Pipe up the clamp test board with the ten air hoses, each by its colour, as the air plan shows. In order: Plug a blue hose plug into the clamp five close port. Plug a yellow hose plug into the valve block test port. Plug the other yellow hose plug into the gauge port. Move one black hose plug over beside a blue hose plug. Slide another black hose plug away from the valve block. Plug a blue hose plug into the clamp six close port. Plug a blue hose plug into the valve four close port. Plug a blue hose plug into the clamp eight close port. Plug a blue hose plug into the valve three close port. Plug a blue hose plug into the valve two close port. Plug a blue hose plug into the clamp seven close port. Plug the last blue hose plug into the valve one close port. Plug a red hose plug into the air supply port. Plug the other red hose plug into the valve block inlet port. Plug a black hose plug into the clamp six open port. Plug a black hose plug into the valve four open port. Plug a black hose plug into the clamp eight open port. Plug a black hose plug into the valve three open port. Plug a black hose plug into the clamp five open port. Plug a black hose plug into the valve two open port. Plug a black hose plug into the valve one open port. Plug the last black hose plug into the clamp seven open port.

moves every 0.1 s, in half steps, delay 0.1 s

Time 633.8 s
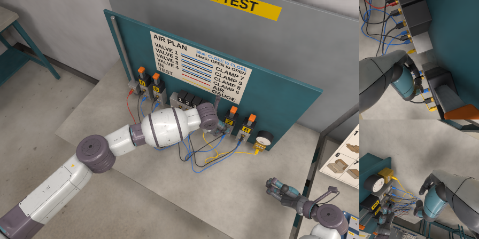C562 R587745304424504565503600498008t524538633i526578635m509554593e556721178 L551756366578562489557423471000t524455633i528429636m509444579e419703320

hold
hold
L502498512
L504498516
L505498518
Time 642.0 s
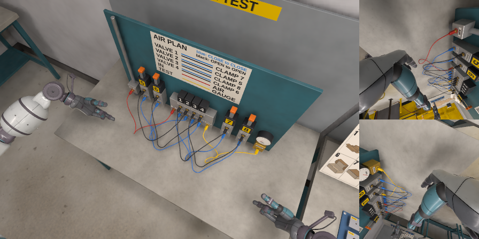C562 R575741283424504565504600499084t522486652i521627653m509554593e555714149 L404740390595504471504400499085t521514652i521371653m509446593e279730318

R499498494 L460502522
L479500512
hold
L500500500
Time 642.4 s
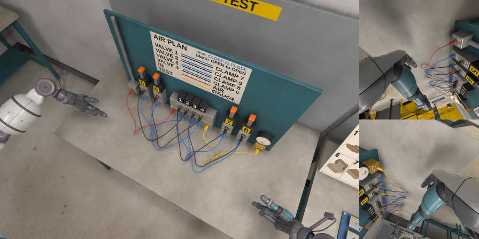C562 R575741282424504565504600499084t522486652i521627653m509554593e554713148 L397741394595504471504400499085t521514652i521371653m509446593e278730317

hold
hold
hold
hold
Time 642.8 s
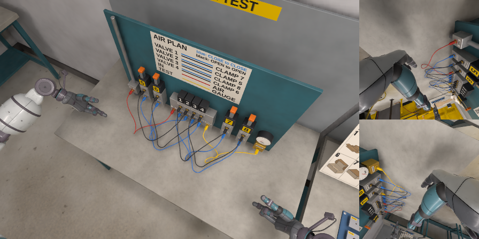C562 R575741282424504565504600499084t522486652i521627653m509554593e554714148 L397741394595504471504400499085t521514652i521371653m509446593e278730317

hold
hold
hold
hold
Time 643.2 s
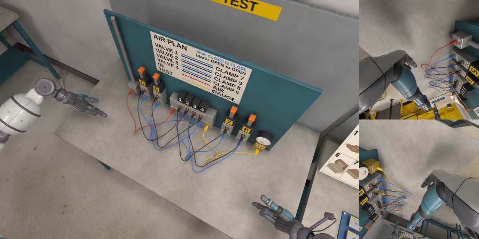C562 R575741282424504565504600499084t522486652i521627653m509554593e554714148 L397741394595504471504400499085t521514652i521371653m509446593e278730317

done
